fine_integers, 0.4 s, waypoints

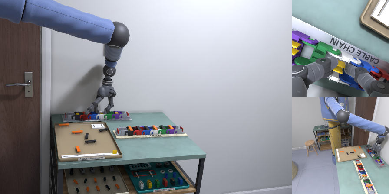R 838 -242 43, -6 6 -100, -96 28 8, 66, tips 0 -16 176, 15 126 155, -15 19 180. Base. Camera -618 -1372 717, 83 48 -29, 52 -85 10
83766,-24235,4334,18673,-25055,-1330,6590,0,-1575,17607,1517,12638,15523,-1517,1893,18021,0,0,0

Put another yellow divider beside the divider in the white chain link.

83717,-24315,4276,18669,-25054,-1325,7523,0,-2246,17441,1517,12615,15554,-1517,2271,18094,2,2,0
